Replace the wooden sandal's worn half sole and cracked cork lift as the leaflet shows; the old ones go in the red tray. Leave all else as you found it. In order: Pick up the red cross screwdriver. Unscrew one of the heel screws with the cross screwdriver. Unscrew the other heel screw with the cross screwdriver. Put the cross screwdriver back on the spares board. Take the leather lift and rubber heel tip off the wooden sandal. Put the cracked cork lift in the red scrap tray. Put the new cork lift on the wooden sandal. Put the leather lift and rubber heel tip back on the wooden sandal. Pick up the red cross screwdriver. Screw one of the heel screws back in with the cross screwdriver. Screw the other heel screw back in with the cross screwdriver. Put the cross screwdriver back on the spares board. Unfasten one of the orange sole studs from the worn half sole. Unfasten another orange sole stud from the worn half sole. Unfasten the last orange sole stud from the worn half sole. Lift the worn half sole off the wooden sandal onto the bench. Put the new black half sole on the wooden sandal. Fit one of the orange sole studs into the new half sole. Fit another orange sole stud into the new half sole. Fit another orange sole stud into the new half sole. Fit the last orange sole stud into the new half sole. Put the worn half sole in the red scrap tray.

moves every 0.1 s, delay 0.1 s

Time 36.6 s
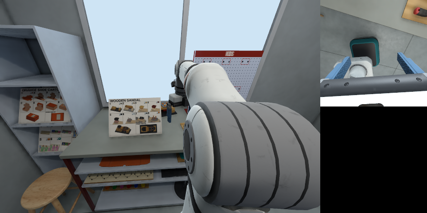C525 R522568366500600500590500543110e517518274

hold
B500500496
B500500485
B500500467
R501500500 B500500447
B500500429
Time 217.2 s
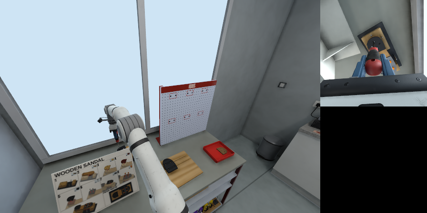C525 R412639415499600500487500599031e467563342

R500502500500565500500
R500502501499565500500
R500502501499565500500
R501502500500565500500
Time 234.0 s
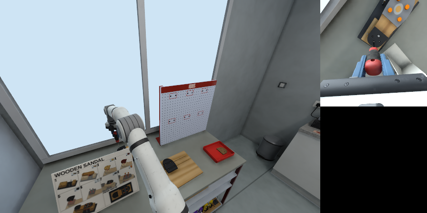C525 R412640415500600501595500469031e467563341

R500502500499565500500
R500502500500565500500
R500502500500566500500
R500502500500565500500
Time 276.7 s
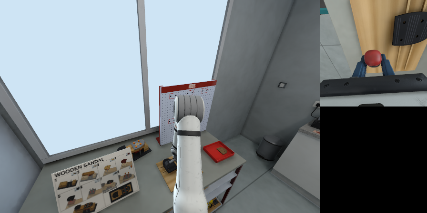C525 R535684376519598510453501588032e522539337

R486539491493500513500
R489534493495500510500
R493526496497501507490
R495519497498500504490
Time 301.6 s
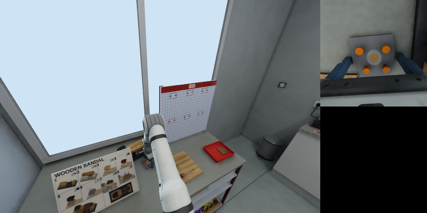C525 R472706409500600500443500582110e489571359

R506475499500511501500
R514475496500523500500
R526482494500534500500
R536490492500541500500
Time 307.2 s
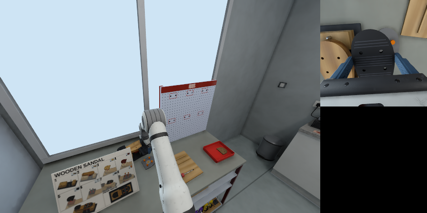C525 R465679420501600499562499421096e489561352

R497498501
hold
hold
hold
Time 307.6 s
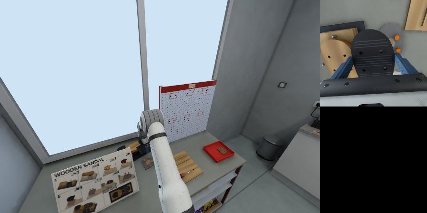C525 R463678421500600500558500419096e488562352

R494500507
R486501514
R476502523
R470503528
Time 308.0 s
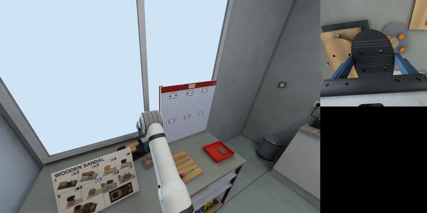C525 R459678425500600500558500419096e487564354

R468503531
R470504530
R478508522
R488512512
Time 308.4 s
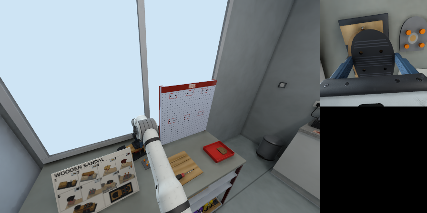C525 R447680437500600500558500419096e481578359

R496513504
R499510501
R500505500
hold
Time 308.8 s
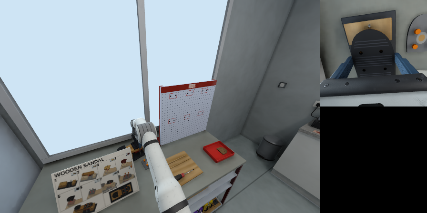C525 R445684439500600500558500419096e479586362

hold
R500501500
R500500500500500500514
hold
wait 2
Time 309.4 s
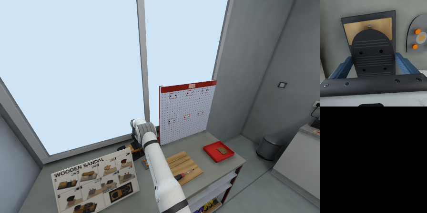C525 R445684439500600500558499419104e478586362

hold
R501496500
R501492499501498500460
R502486497501488500460
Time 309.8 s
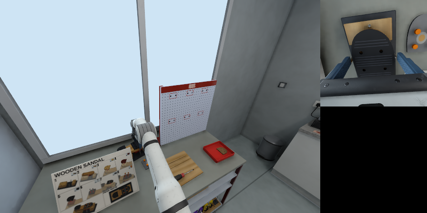C525 R445684439500600500558500419110e479586362

R504482493500477500460
R510485487500465500460
R515492481500458500460
R517497477500454500460
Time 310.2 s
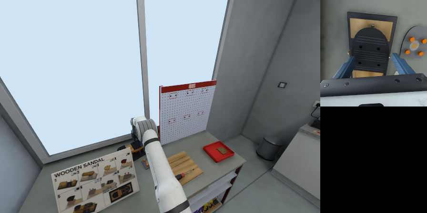C525 R447678436500600501579500439082e480578359

R516499477499452500460
R515500478500452499466
R515501478500452499500
R513503479500452499500
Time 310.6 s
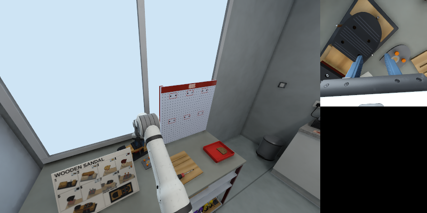C525 R453677427500600500600500500046e483568355

R512506481500452500500
R511510482500452500500
R512513483500452499500
R511514483500452499500
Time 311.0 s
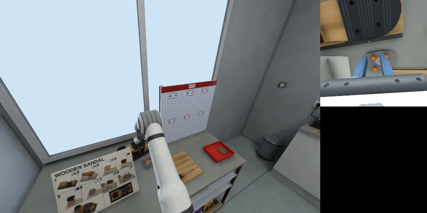C525 R458680420499600500579500562030e486563352

R511515483500452500500
R511515482500452500500
R512515481500452499500
R511516480500453499500
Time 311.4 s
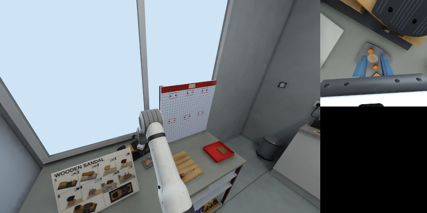C525 R463686413500600500523500597030e487561351

R512517479500455500500
R512516479500461500500
R511513481500468500500
R508510485500478500500
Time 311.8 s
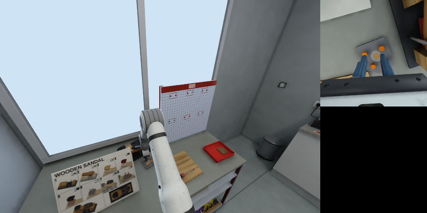C525 R468693404500600500463500593030e488560351

R506507490500486500500
R503503495500493500500
R501501498
hold
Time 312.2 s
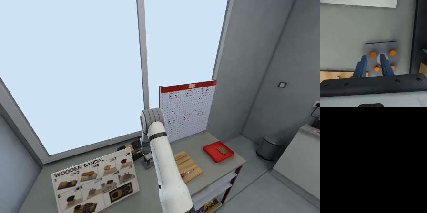C525 R470696400500600500442500581030e488560351

hold
R501506500
R501512499
R501515499
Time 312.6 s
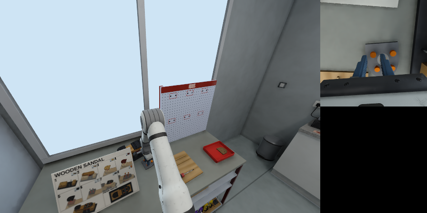C525 R470697400500600500442500581030e488560352

R500513499
R500508500
hold
hold
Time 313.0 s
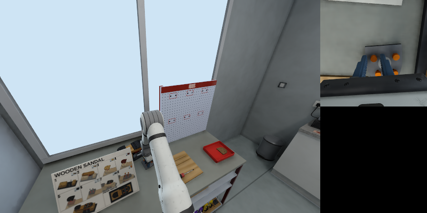C525 R470702400500600500442500581030e488564354

R500499499500500500470
hold
R500500500
hold
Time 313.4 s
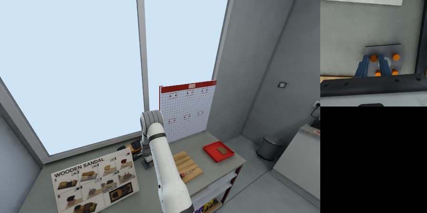C525 R470702400500600500442500581019e487564354

hold
hold
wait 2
R500494500
R499486501
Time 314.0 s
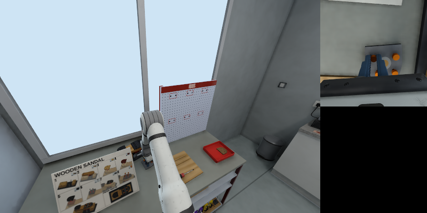C525 R470702400500600500442500581013e487564354

R495473506
R488463513
R476458526
R466460537
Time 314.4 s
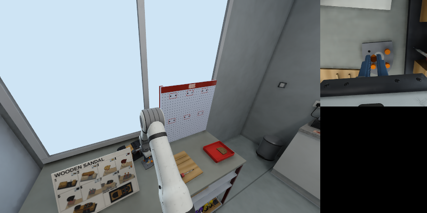C525 R467690403500600500442500581013e488559350

R461463543
R461466543
R463476541
R467490536
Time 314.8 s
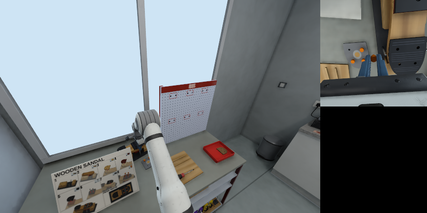C525 R452675420500600500442500581013e483562350

R476504526
R486509516
R495506506
R499502502
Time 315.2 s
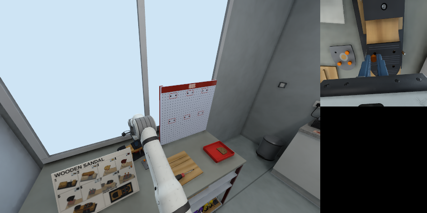C525 R443676430500600500442500581013e479573355

hold
hold
R500501500
R500503500
R499505499
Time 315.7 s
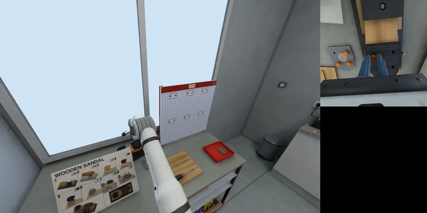C525 R443677430500600500442500581013e478574356

R499506499
R499506499
R500506500
R500506500
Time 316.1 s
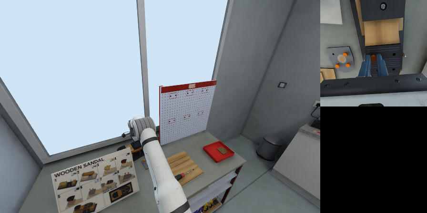C525 R443679429500600500442500581013e478575356

R500506500
R500506500
R500506500
R500507500
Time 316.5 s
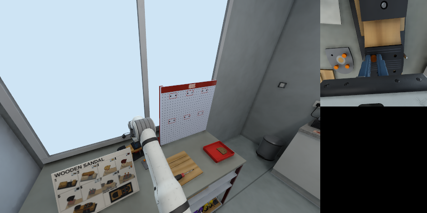C525 R443681430500600500442500581013e477576357

R500509500
R500501501
hold
hold
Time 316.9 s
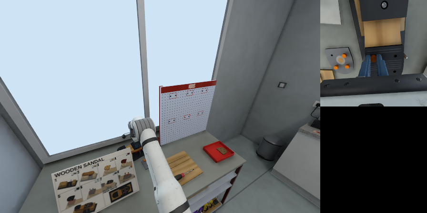C525 R443681430500600500442500581013e477576357

R500501499
hold
hold
R500500500500500500500
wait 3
R500500500500500500515
hold
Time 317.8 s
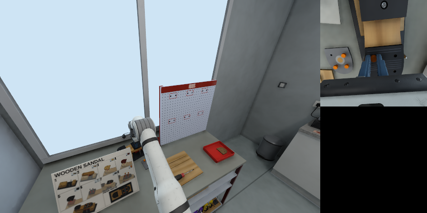C525 R443681430500600500442499581013e478576357

hold
hold
R500499500
R500495499
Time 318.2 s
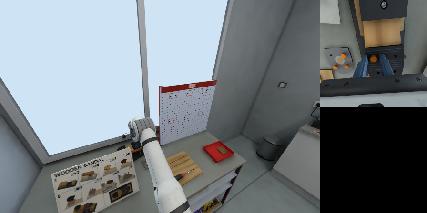C525 R443682430500600500442499581028e478576357

R501490497
R508484491
R517483484499501499505
R529492474
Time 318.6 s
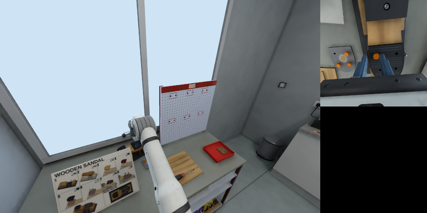C525 R445677427500600500442499581028e479573355

R536506466500500500500
R535523466500499500497
R529534472
R520540481
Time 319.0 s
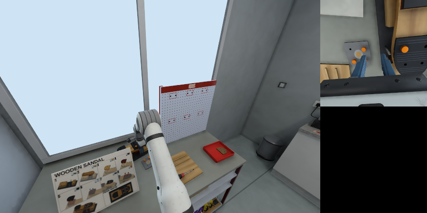C525 R458681416500600500442500581031e484561351

R513537487
R508526492
R505517495
R503508498
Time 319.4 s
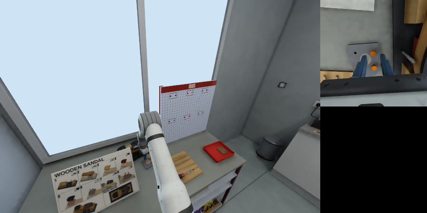C525 R463695411500600500442500581030e485565354

hold
R500500500
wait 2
R500506500
R499512501
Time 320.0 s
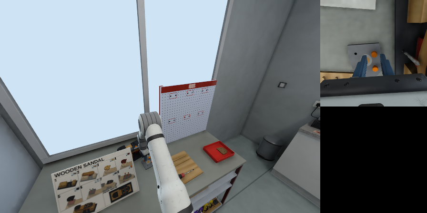C525 R463696410500600500442500581030e485566354

R499515501
R499512501
R500507499
R500503500
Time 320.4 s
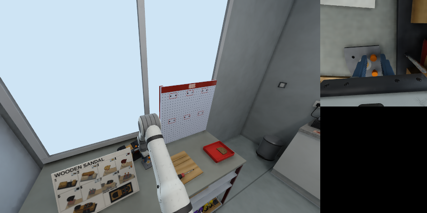C525 R463702410500600500442500581030e484570356

hold
R501500500500501500470
R501499500
hold
